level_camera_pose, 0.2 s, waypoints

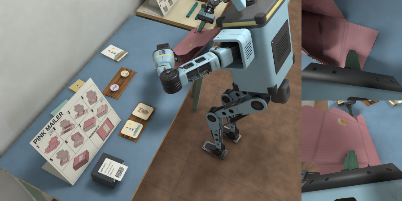R 323 1129 1548, -45 59 -67, -82 2 57, 0. L 110 1226 1284, 19 95 26, -55 32 -77, 0. Base. Camera 2041, 0 77 64, 100 0 0
R581782637455559433418502557000 L527806571519595526445532423000 B500500500

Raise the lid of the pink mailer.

R575777641456554428416504554000 L527809571519595525445532423000
